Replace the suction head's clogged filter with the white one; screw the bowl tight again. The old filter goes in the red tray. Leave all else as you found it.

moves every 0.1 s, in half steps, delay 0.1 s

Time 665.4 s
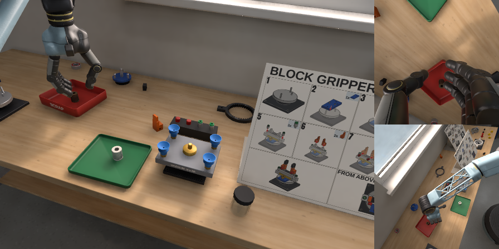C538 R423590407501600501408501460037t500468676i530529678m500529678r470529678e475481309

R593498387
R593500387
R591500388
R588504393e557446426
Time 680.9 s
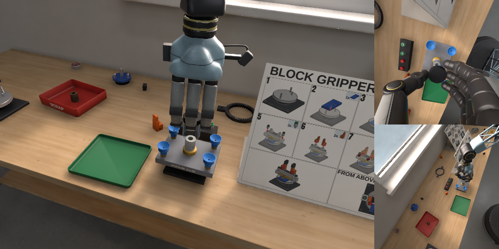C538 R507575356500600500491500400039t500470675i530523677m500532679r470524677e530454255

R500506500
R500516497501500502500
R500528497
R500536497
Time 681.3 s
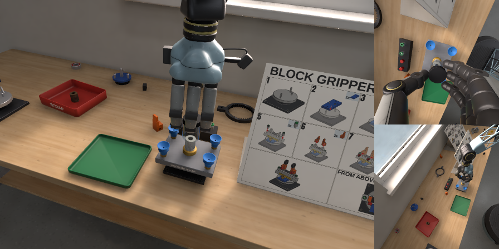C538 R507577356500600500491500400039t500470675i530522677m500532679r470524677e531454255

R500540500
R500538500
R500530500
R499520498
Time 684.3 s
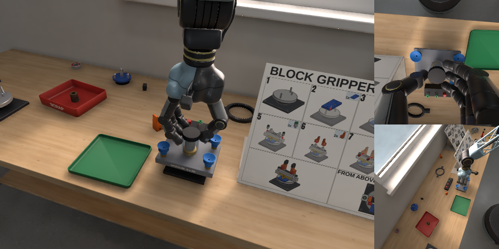C538 R508588356500600500407500537038t500468675i530522677m500530678r470524677e509447265

R498504497498606501500
R498504497498604501500
R496504498498604501500
R496504498500604500500
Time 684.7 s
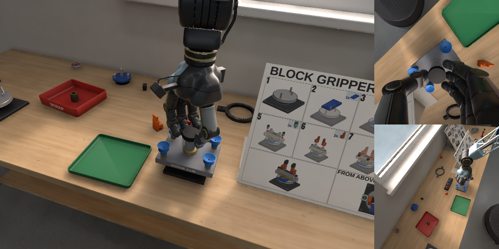C538 R508588356499600500455500589038t500469675i530522677m500531678r470524677e500444267

R497504500500604500500
R497504500497604500500e465498513
R497504500498604501500
R500504500500604500500
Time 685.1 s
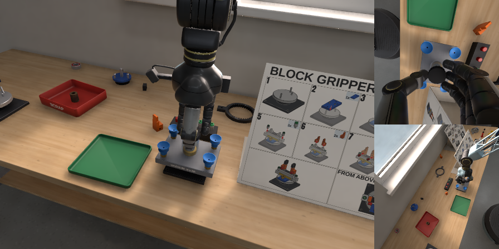C538 R508587356500600500524500597039t500469675i530522677m500531678r470524677e492443269

R498504501500604500500
R498504501498604501500
R500504500498604501500
R500504500500602500500
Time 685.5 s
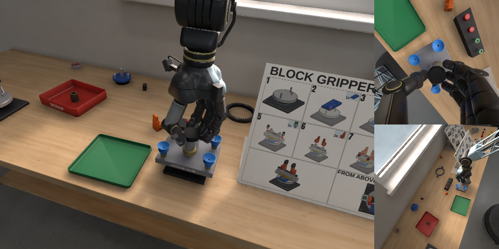C538 R507588356499600500582500557038t500469675i530522677m500531678r470524677e484442271

R500504500499602498500
R502504499500604500500
R503504500498604501500
R503504500498604501500
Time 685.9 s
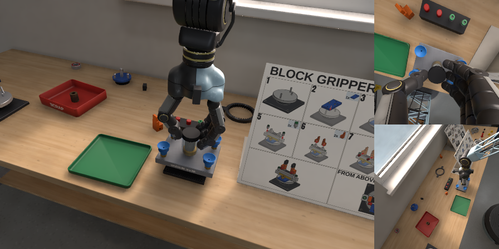C538 R507588356500600500600500491038t500469675i530522677m500531678r470524677e476443273

R503506500497604500500
R502504499499604498500
R503504498499604498500
R503504498500604500500e465508513
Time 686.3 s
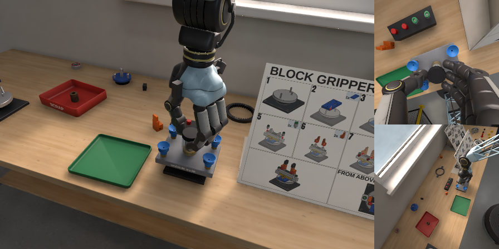C538 R507588356500600500569500428038t500468675i530522677m500530678r470524677e468444276

R503506498500604500500
R503504498500600500500
R503504498497590500500
R503504498497572500500
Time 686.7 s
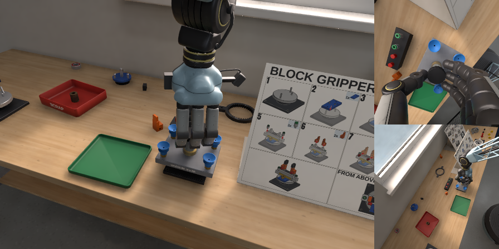C538 R507588356499600501506501400038t500468675i530522677m500530678r470524677e461445279

R505504496499550498500
R505504496500530500500
hold
hold
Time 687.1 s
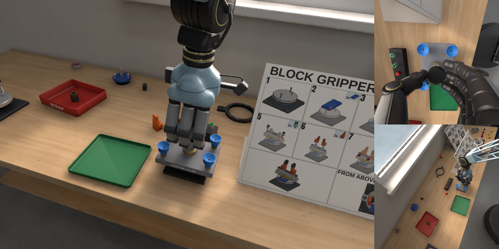C538 R507588357500600500469500405038t500468675i530522677m500530678r470524677e456447280

R500500500500500500500
hold
R502500499
hold
hold
R500500500
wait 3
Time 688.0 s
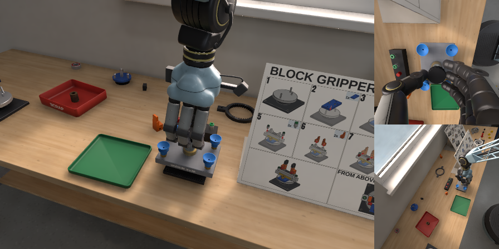C538 R507587357499600500467500405039t500468675i530522677m500530678r470524677e456447281

R503502498t500506499m500494499
R504506495t500501500m500499500
R504506495499498498500t500499500i500501500m500501500r500501500
hold
R502504499500496500500t500499500i500502500m500501500r500502500
R500500497500490500500i500502500m500501500r500502500
